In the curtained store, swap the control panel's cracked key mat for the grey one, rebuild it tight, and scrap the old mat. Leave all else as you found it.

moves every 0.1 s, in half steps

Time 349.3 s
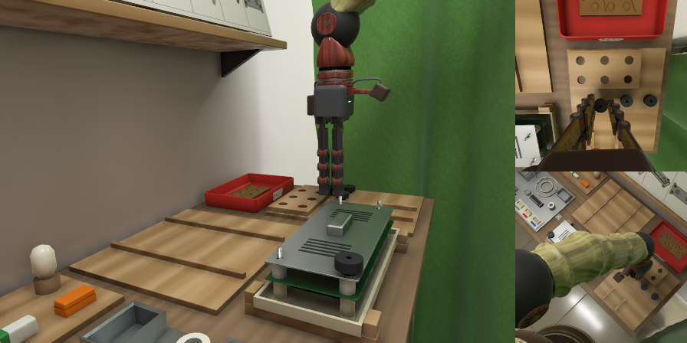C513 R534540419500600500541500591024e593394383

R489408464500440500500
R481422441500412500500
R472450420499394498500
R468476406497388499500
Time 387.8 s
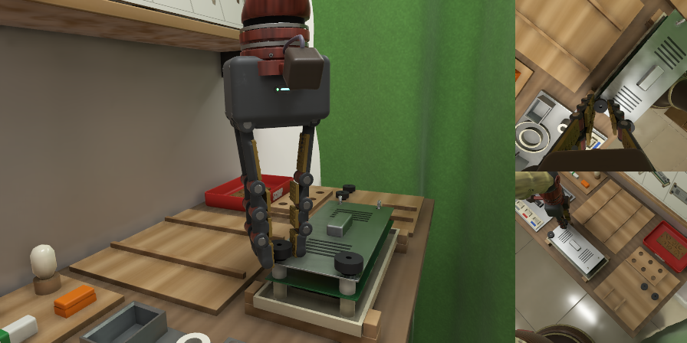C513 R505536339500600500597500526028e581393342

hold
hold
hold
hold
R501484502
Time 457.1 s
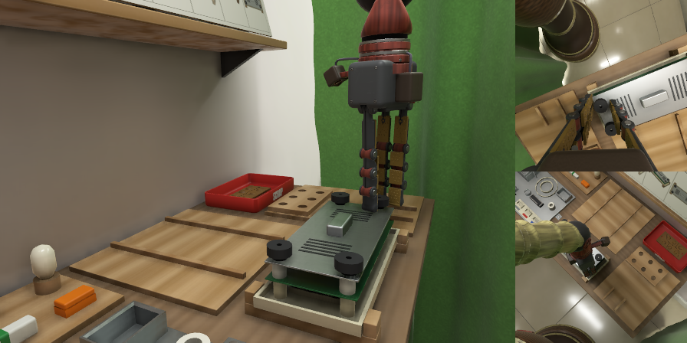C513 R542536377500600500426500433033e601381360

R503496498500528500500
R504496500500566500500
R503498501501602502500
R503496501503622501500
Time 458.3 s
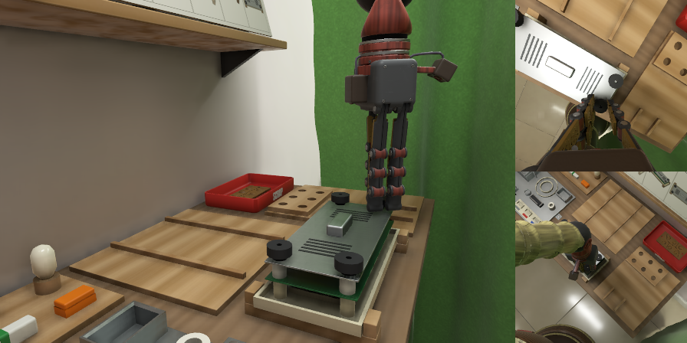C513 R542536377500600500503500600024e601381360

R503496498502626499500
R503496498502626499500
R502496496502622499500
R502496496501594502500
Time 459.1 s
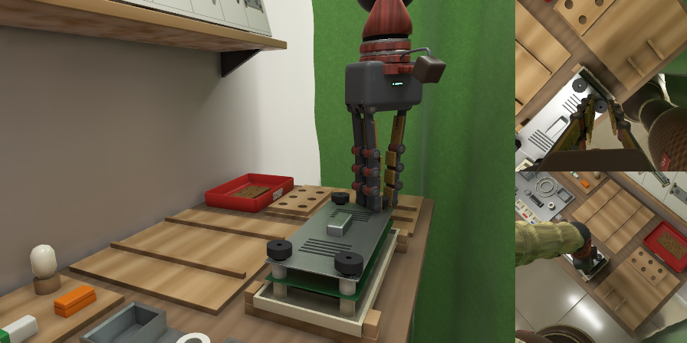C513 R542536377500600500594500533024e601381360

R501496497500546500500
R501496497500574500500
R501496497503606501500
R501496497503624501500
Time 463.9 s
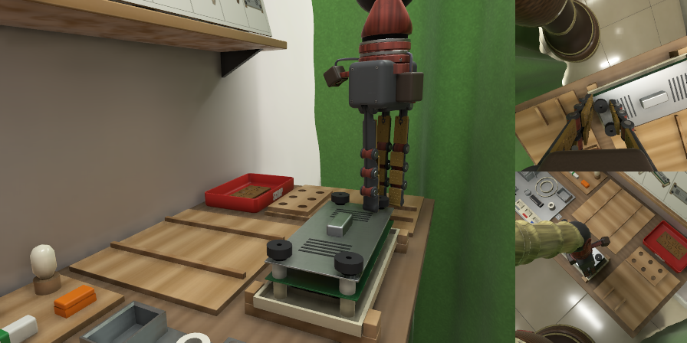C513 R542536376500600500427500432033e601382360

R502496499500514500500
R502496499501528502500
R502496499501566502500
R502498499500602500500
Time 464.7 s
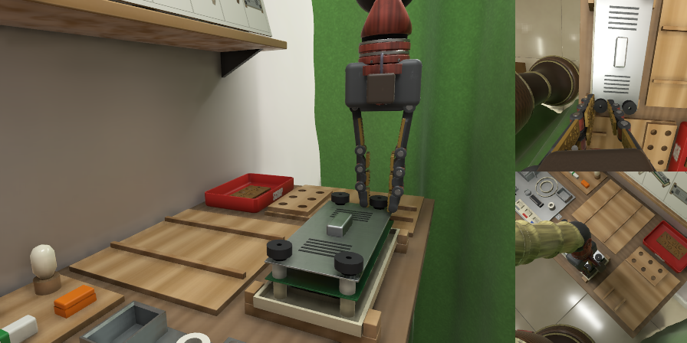C513 R542536377500600500411500546024e601381360

R503496498500626500500
R503496498502626499500
R503496498502626499500
R503496498502626499500
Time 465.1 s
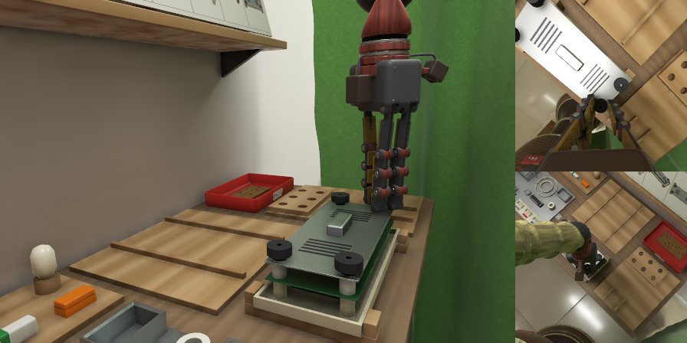C513 R542536377500600500480500598024e601381360

R503496498500628500500
R503496498503628501500
R501496497503626501500
R501496497500626500500
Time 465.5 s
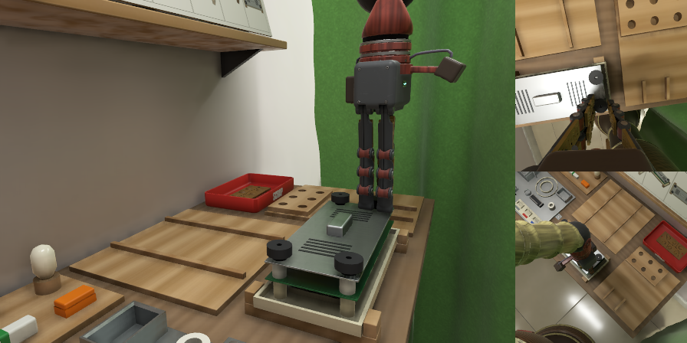C513 R542536377500600500565500576024e601381360

R501496497500628500500
R501496497500628500500
R501496497503626501500
R502496499503620501500
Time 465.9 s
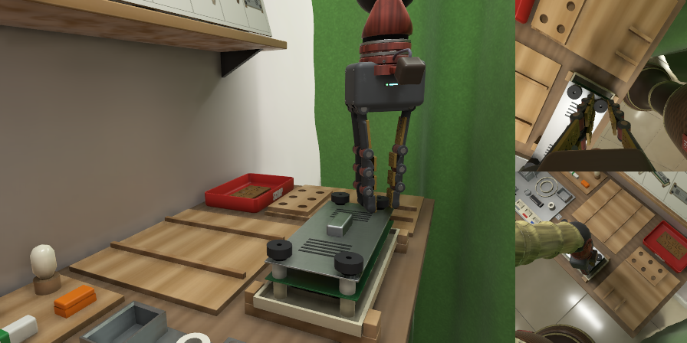C513 R542536377500600500600500497024e601382360

R502496499500594500500
R502496499500564500500
R502496499500546500500
R502496499501542502500
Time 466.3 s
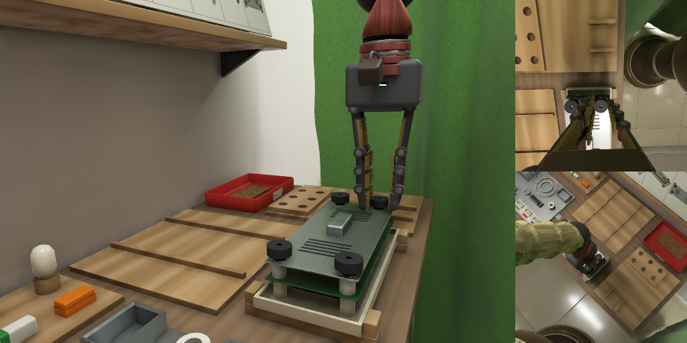C513 R542536377500600500588500453024e601382360

R502496499500542500500
R500496500500546500500
R500496500500574500500
R500494500503604501500
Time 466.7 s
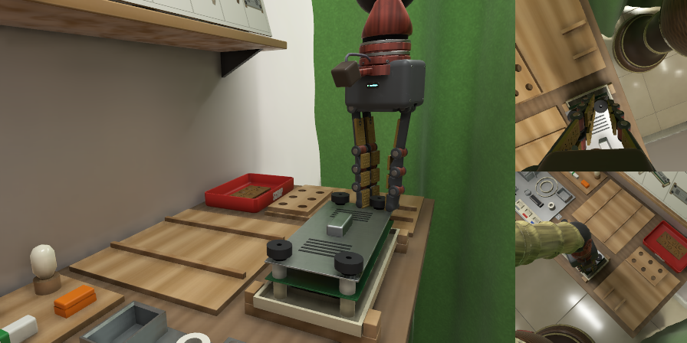C513 R542536377500600499559499419024e601382360

R502494499503622501500
R502494499503618501500
R503494501500578500500
R503494501500532500500
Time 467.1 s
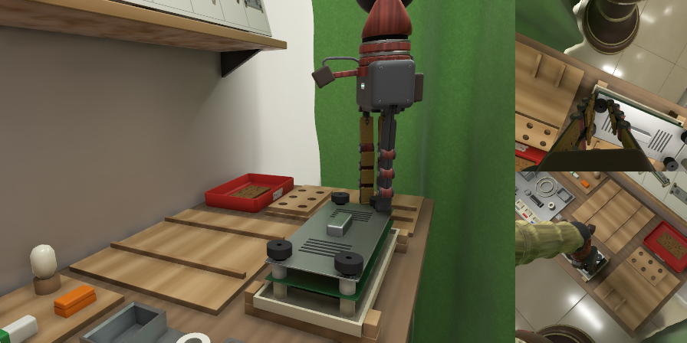C513 R542536376500600500496500400024e601382360

hold
hold
R503494501500498500509
R503494501500494500500
R503494501500486500500
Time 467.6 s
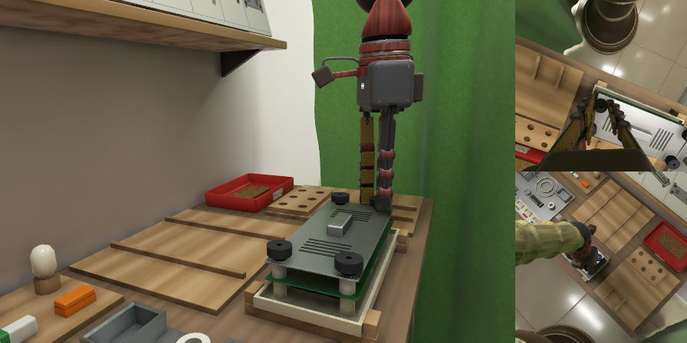C513 R542536376500600500497500400024e601382360

R503494501500470500500
R502496499500434500500
R502498499500398500500
R502498499498378501500
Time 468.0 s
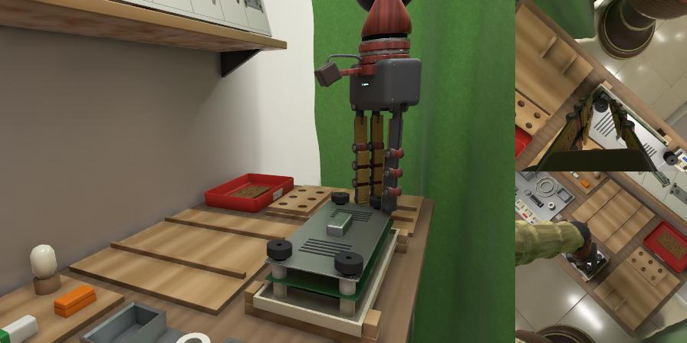C513 R542535377500600500539500408033e601381360

R503498498498374501500
R503498498498372501500
R502496499500372500500
R502496499500374500500
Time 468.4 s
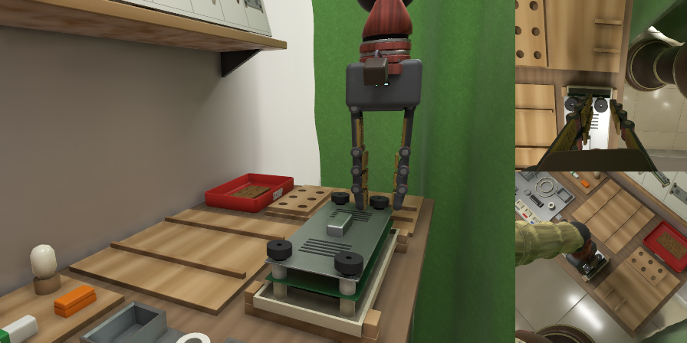C513 R542536377500600500596500474033e601381360

R502496499498374501500
R503498501498374501500
R503498501500374500500
R502498499500374500500
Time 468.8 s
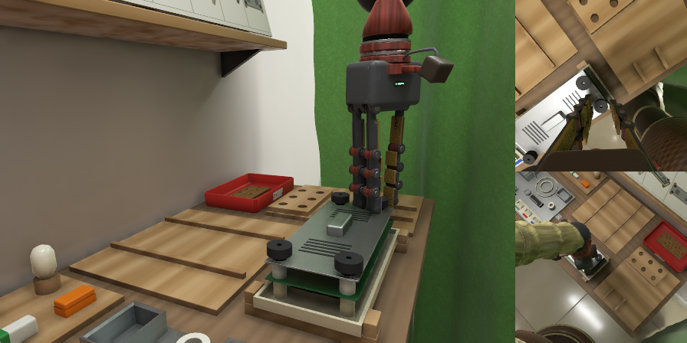C513 R542536377500600500581500559033e601381360

R502496499500374500500
R502496499498374501500
R502496499498372501500
R502496499500372500500
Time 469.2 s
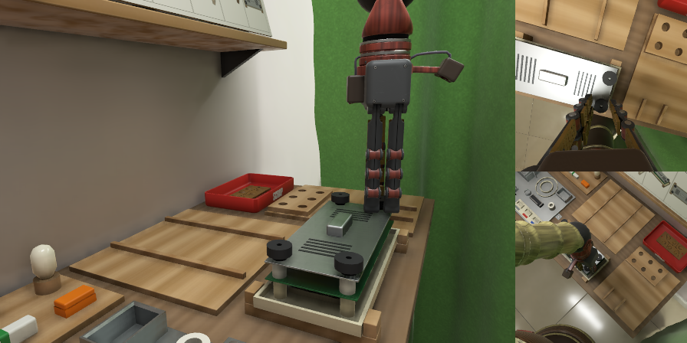C513 R542536377500600500505500600033e601381360

R503496501500374500500
R502498499500374500500
R502498499500374500500
R502496499500374500500
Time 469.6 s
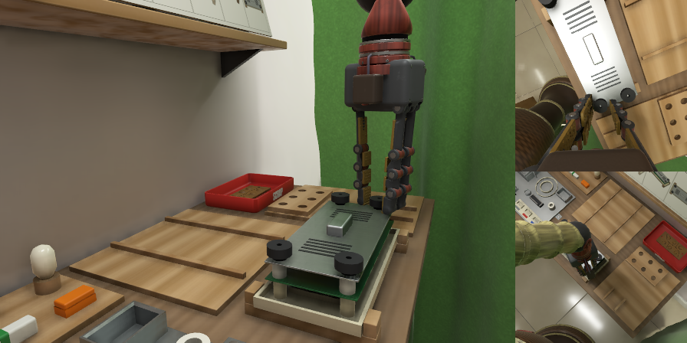C513 R542536377500600500433500574033e601382360

R503496498498374501500
R503496498498372501500
R502498499500372500500
R500496500500374500500
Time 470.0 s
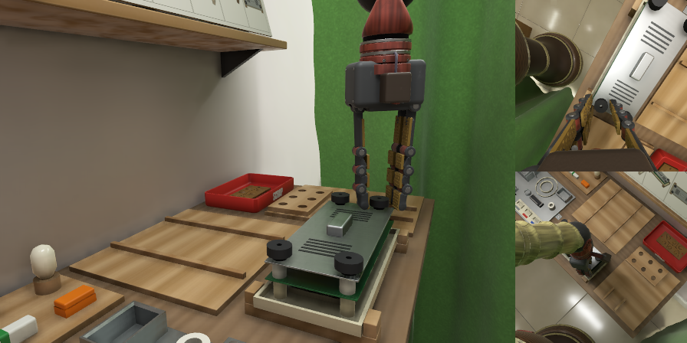C513 R542536377500600500400500493033e601381360

R502496499500382500500
R503496501498424501500
R504498500500470500500
R502498499500496500500
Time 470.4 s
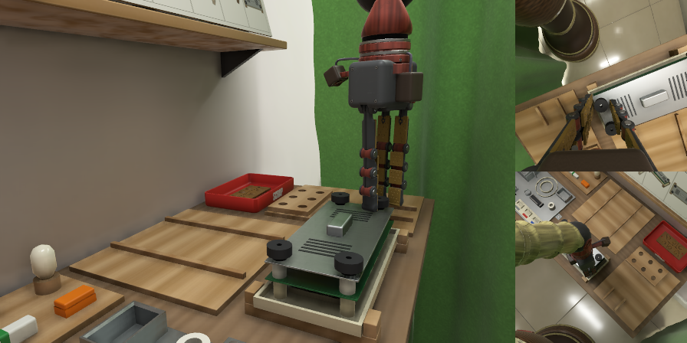C513 R542536377500600500427500432033e601381360

R502496499500500500500
R502496499
hold
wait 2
R502496499500502500480
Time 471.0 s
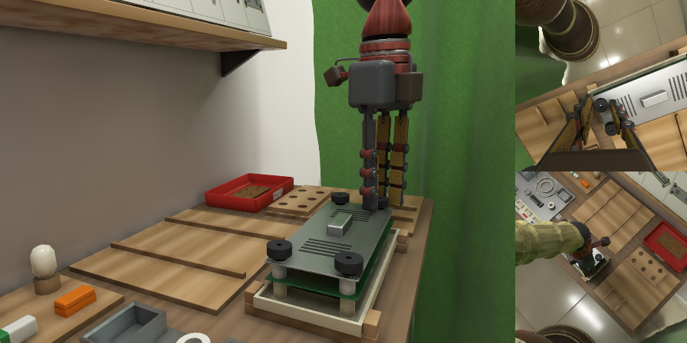C513 R542536377500600500427500432033e601381360

R502496499500504500500
R502496499500512500500
R503498498500528500500
R502498499501562502500
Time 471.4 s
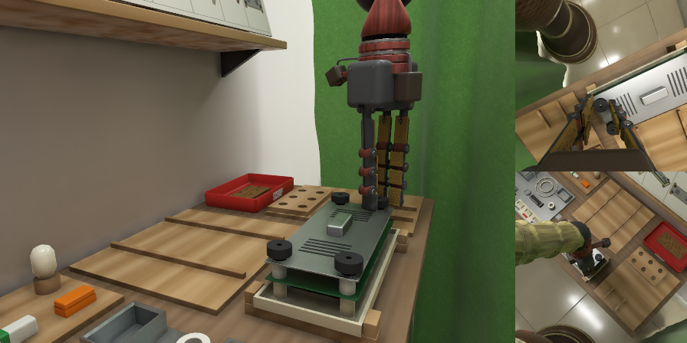C513 R542536377500600500420500440028e601381360

R503498501501594502500
R502496499500612500500
R502496499500618500500
R502496499502618499500
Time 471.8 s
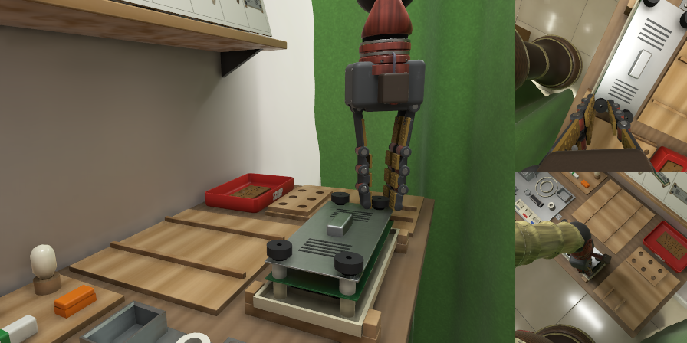C513 R542536377500600500400500508024e601381360

R502496499502618499500
R502496499502618499500
R502496499500618500500
R502496499500616500500
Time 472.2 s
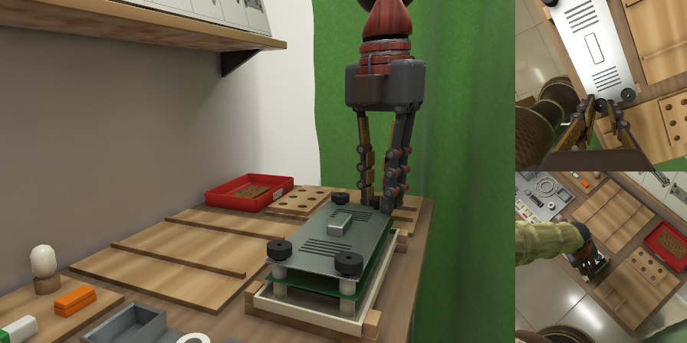C513 R542536377500600500439500580024e601381360

R502496499502616499500
R502496499502618499500
R502496499502618499500
R502496499503618501500
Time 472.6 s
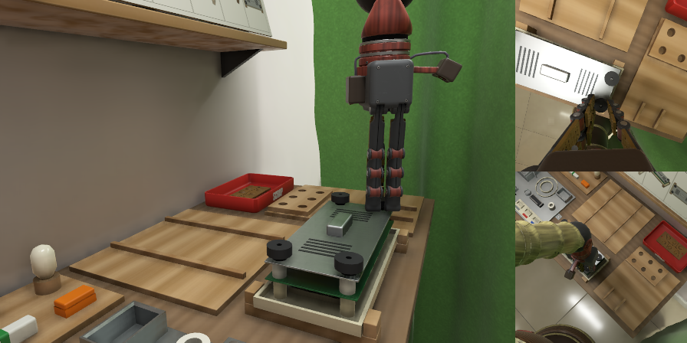C513 R542536377500600500518500598024e601382360

R500496500503616501500
R500496500503616501500
R500496500503614501500
R500496500502594499500
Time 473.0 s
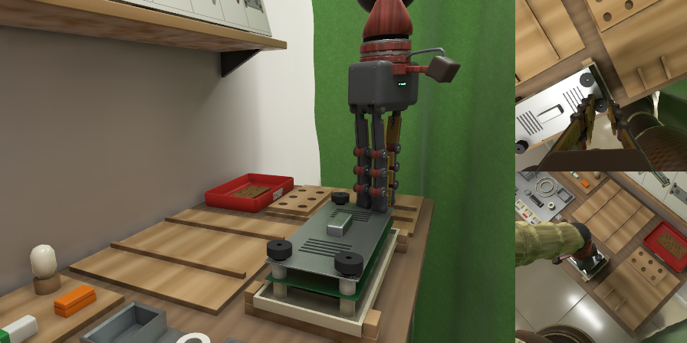C513 R542536377500600499584501554024e601382360

R500496500502570499500
R500496500502546499500
R500496500502530499500
R500496500502520499500
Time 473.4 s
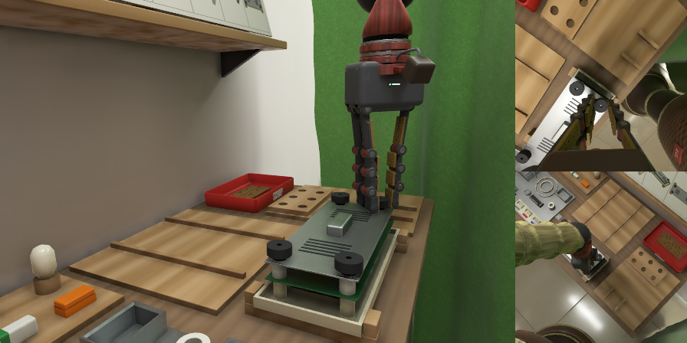C513 R542536377500600499598500519024e601382360

R500496500503518501500
R501496502503520501500
R502496499500498500500
hold
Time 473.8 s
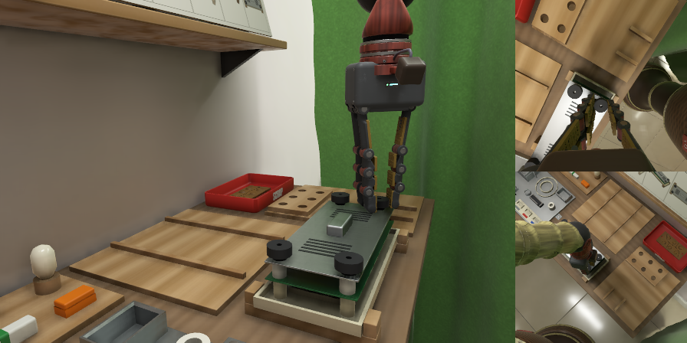C513 R542536376500600500600500510024e601382360

hold
hold
hold
R502496499500516500514
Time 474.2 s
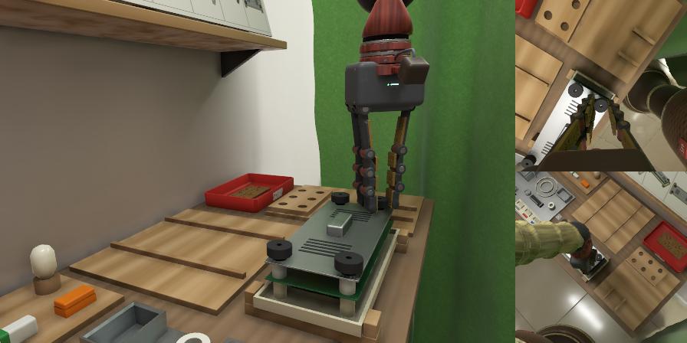C513 R542536376500600500599500512024e601382360

R502496499500530500500
R503496501500524500500
R503496501500510500500
hold
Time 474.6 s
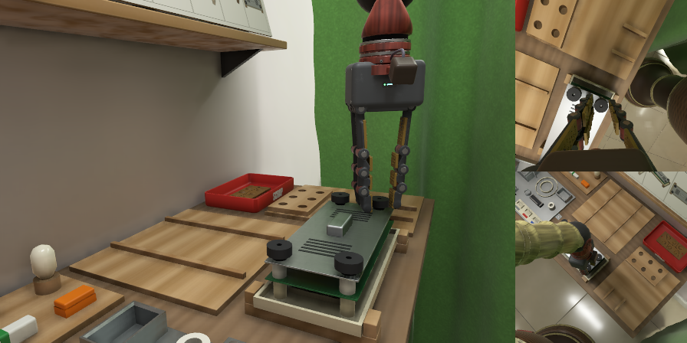C513 R542536377500600500600500499034e601381360

hold
hold
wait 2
R502486499500500500520
R502472499
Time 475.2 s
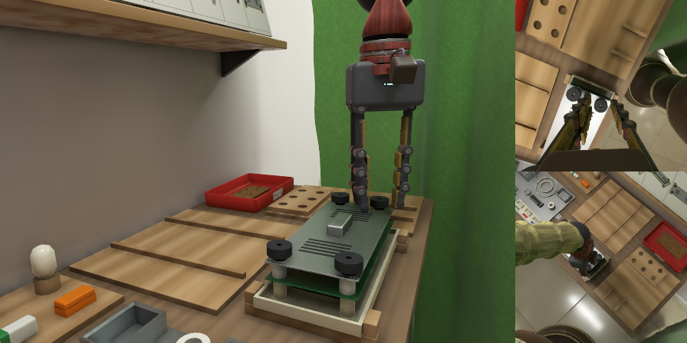C513 R542536377500600500600500499038e601381360

R502446499
R505424497
R511406495
R521404489
